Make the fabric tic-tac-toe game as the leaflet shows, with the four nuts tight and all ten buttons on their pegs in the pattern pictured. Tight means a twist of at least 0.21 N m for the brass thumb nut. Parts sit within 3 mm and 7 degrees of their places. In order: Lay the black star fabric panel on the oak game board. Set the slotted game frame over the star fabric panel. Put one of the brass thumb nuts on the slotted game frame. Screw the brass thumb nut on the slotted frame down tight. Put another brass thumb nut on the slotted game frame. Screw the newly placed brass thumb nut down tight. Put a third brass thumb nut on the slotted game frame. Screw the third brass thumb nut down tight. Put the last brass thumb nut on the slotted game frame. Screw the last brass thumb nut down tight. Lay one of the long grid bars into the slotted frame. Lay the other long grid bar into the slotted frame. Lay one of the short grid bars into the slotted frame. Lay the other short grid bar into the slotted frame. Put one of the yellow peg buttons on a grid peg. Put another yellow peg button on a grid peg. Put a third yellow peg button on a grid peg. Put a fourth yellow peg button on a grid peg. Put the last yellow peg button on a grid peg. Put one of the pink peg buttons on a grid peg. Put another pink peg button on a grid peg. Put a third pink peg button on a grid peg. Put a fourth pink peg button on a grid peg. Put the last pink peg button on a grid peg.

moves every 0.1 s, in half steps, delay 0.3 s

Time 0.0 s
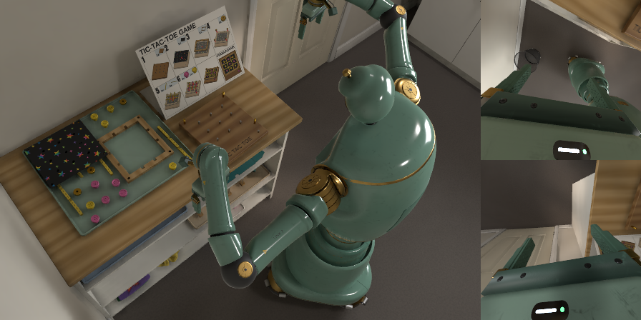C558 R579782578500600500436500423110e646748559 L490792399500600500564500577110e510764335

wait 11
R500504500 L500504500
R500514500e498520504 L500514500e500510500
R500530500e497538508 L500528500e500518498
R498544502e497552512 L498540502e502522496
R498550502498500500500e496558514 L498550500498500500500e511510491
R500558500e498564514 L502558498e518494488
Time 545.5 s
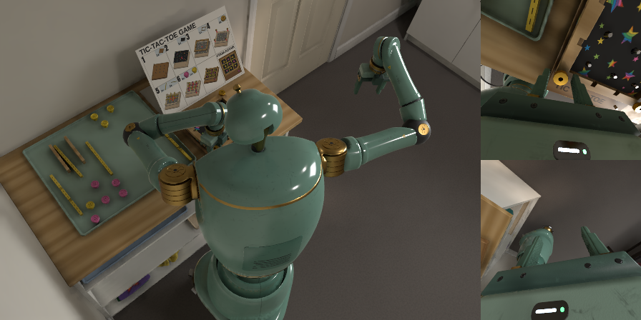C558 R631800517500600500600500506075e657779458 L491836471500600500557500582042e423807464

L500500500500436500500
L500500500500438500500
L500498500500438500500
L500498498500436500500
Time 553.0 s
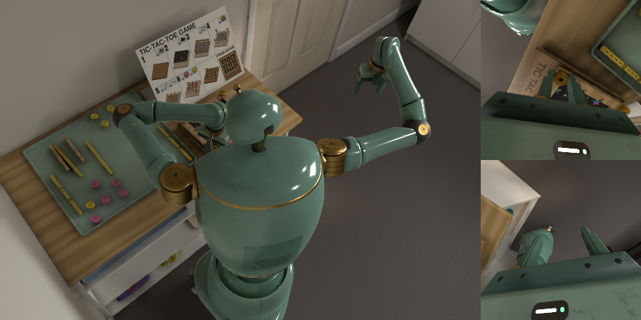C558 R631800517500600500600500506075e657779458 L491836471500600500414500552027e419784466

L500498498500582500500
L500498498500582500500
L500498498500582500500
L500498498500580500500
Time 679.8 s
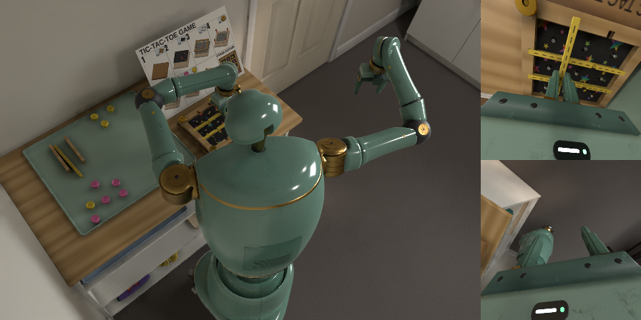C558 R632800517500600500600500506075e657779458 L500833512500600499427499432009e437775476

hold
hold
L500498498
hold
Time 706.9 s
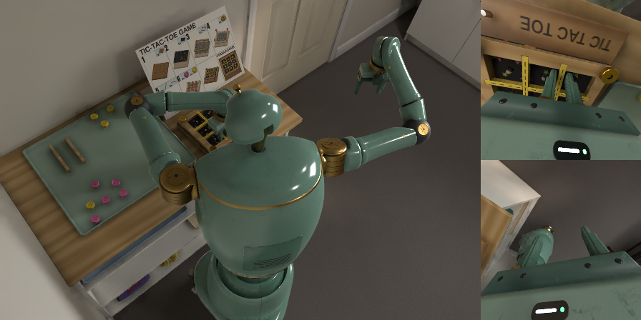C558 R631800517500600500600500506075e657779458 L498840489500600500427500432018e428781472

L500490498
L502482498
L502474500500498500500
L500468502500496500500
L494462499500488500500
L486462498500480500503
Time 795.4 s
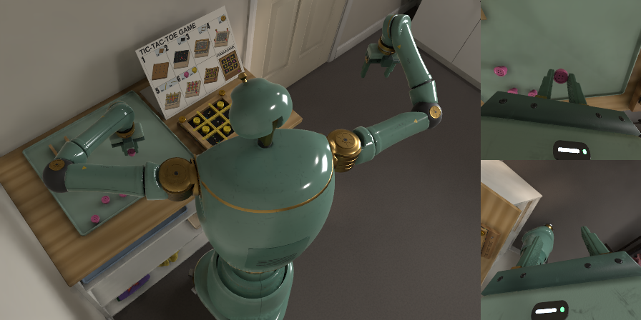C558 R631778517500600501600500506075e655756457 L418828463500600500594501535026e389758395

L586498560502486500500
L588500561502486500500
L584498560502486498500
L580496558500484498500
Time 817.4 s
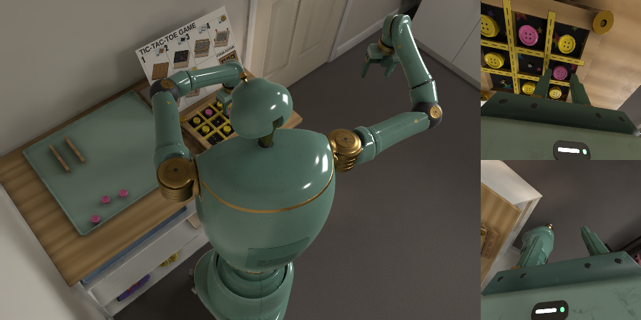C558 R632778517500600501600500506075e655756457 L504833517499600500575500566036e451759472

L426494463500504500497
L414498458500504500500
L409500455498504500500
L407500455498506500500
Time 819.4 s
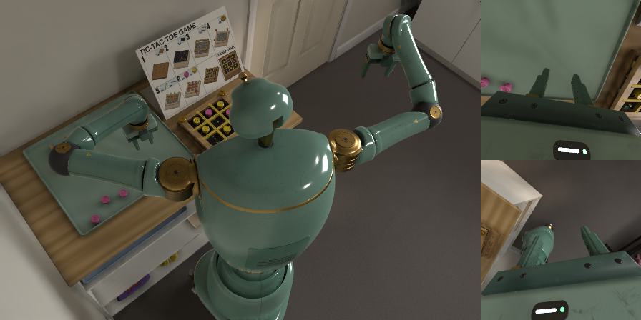C558 R632778517500600501600500506075e655756457 L425828467500600501585499553042e390757408

L446502413498506500500
L446504411e523522390
L448508409498504500500e533524391
L450512412498506500500e538524398
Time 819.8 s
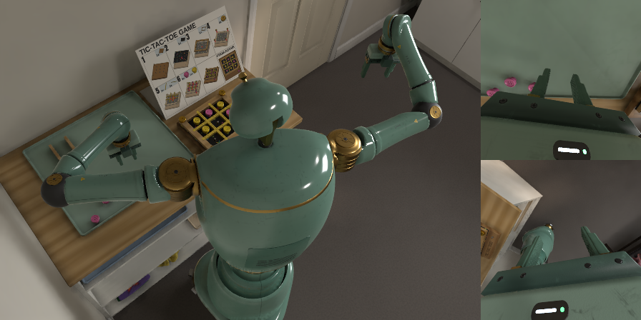C558 R631778517500600501600500506075e655756457 L413829450500600501587499549041e390760385

L453510418500506502500e543518410
L458508429500504502500e539514428
L465508441498504500500e535510446
L477518459
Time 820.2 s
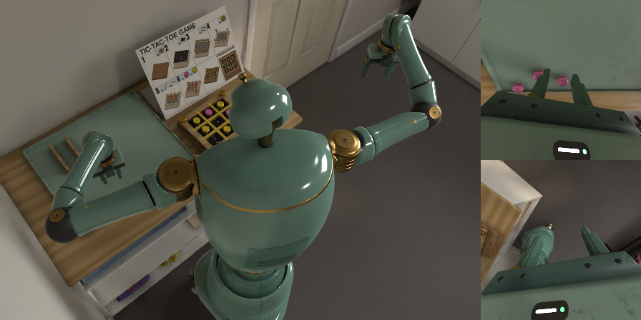C558 R631778517500600501600500506075e655757457 L402831432500600500589499546041e397765362

L489530473
L500532486500502502500
L507532491
L506526497e500510500
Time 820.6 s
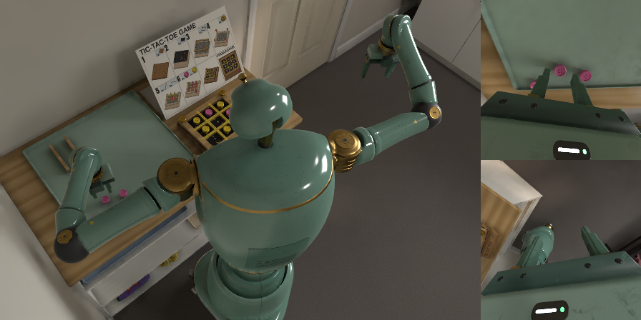C558 R631778517500600501600500506075e655757457 L396834421501600500590499544041e404767350

L502520500
L500518502
L500516500
L500508500
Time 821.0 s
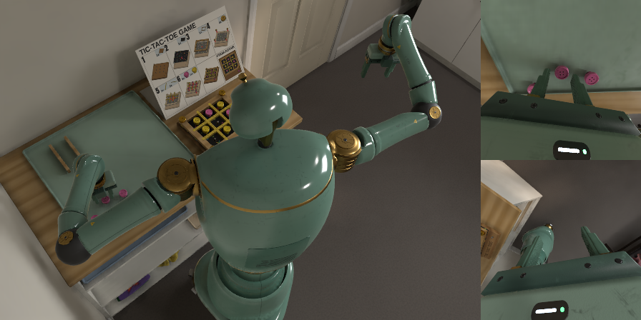C558 R632778517500600501600500506075e655756457 L397840419500600500590500543041e405768349

hold
hold
hold
hold
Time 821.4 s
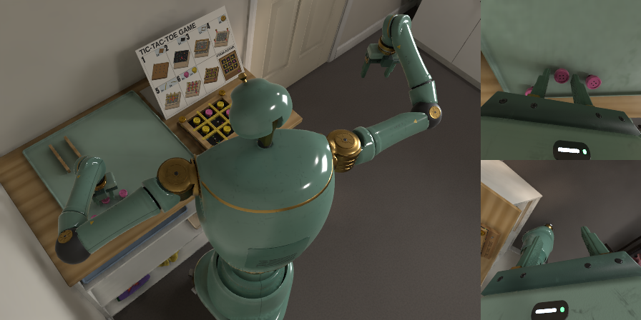C558 R632778517500600501600500506075e655756457 L397843419500600500590500543041e404769350

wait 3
L500498500500500500494
hold
L502498500500500500494
hold
L500500498500500500494
hold
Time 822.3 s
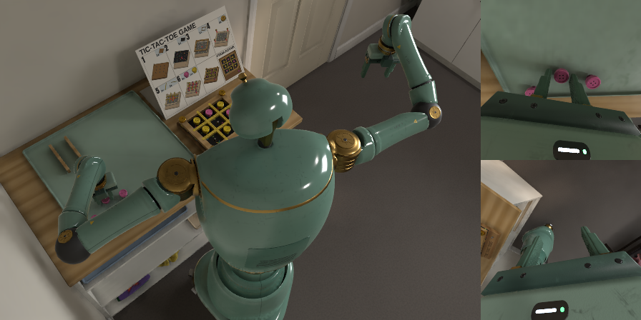C558 R631778517500600501600500506075e655756457 L397843419500600500590500543030e404769350

L500500498500500500494
L500500500
hold
hold
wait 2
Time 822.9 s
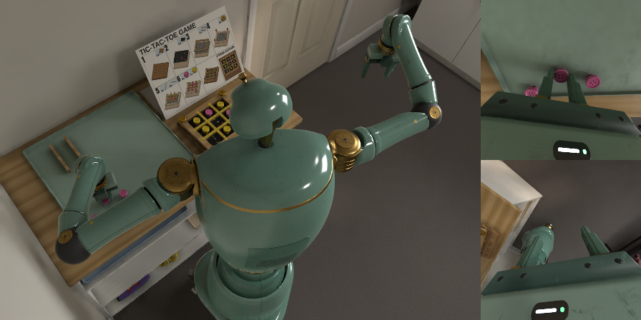C558 R632778517500600501600500506075e655756457 L397843419500600500590500543026e404769350

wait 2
L500492500
L500482500
L502476500
L504470500e503498494
L504458500e505498495
L505450505e500492500
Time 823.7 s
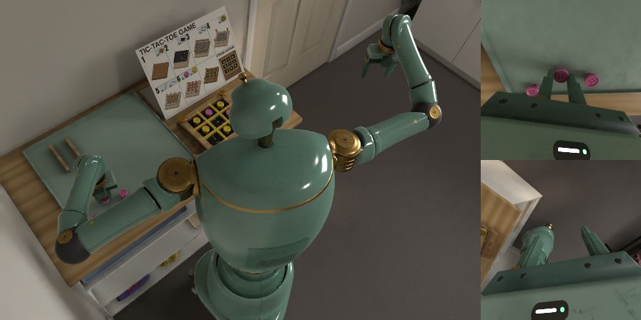C558 R631778517500600501600500506075e655756457 L397840420500600500590500543026e404768350

L511454525
L518464548
L526478571500498500500
L532490586
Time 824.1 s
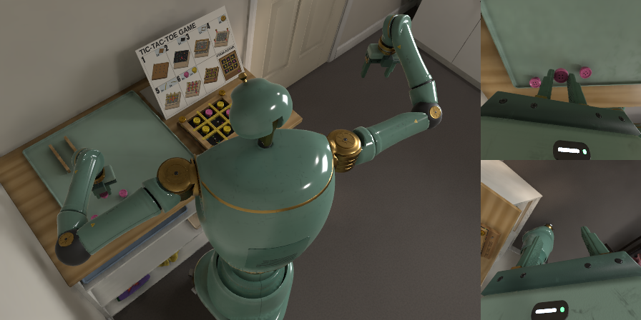C558 R632777517500600501600500506075e655756457 L398832420500600500590500543026e405767348

L535496593
L538498591500500498500
L544498588
L551498584
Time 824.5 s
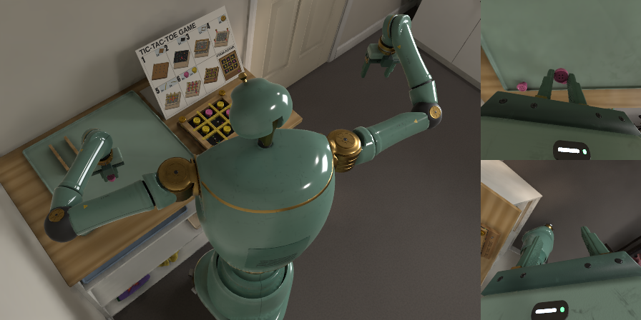C558 R631778517500600501600500506075e655756457 L404828436499600500590501544026e396763362

L561494580
L574492575502498500500e496482606
L581494568
L583496562
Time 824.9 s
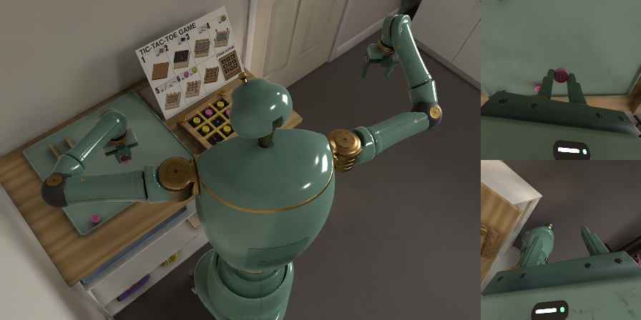C558 R631778517500600501600500506075e655756457 L413827455500600499590500544026e390760385

L586498552
L589494547
L590494543
L592496541e538484591
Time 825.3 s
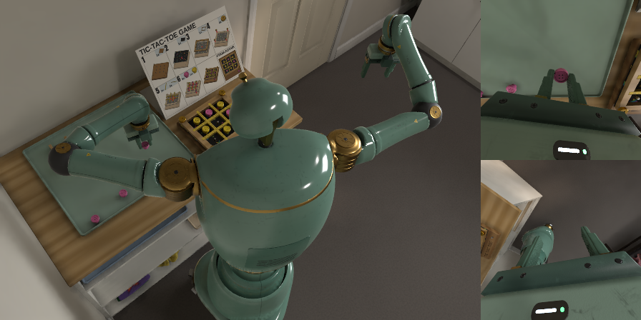C558 R632778517500600501600500506075e655756457 L430827469499600499590501544026e390757408

L592496543
L591496549502498498500
L591498549
L589500549
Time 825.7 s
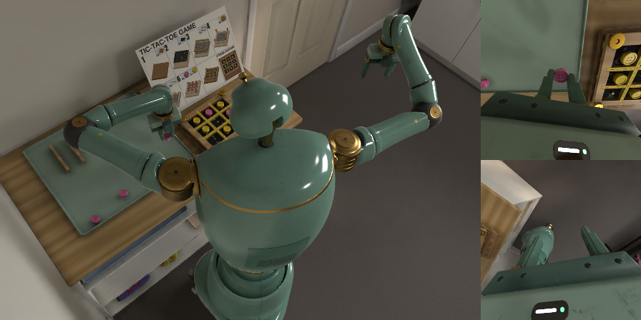C558 R631778517500600501600500506075e655756457 L449826479499600500590501544026e397754428

L589498551500500500500
L586498552
L581498552
L573498547502500498500
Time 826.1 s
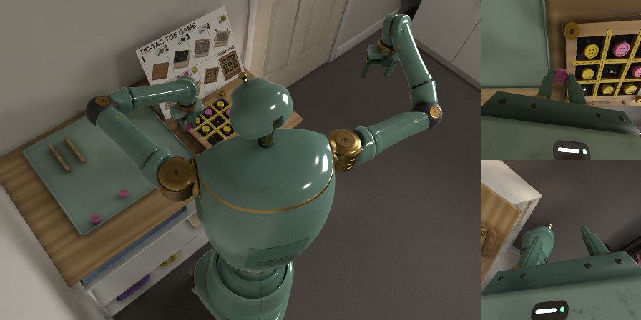C558 R631778517500600501600500506075e655756457 L468826489500600500589500545026e409752447

L562498539
L551502532
L533508524
L520512514
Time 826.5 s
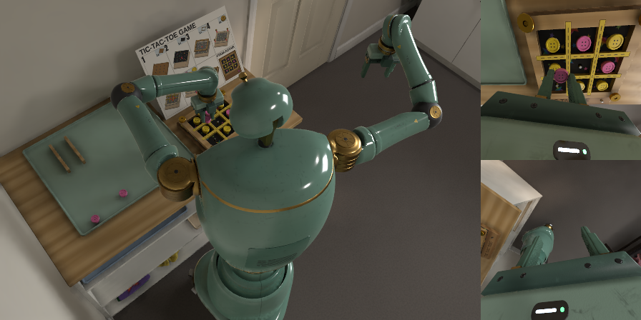C558 R632778517500600501600500506075e655756457 L485825500500600499589501546026e425752461

L511514507
L506514503
L502516500
L500516500
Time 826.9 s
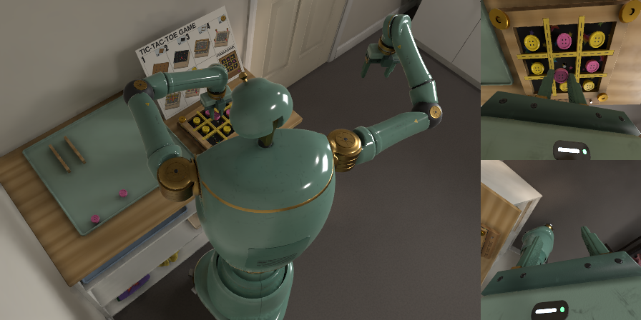C558 R632778517500600501600500506075e655756457 L492827504500600500589500546026e433754465

L500518498
L500516498
L500510498
hold
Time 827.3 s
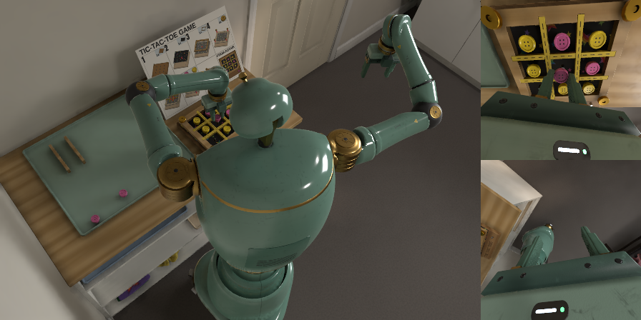C558 R632778517500600501600500506075e655756457 L492831505500600500589500546026e434756466

hold
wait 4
L500500502
L500500504
L502500504
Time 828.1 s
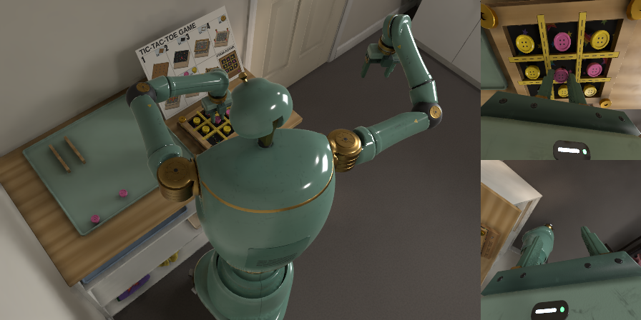C558 R632778517500600501600500506075e655756457 L492833504500600500589500546026e434758466

L504500502
hold
L500502500
L500504500
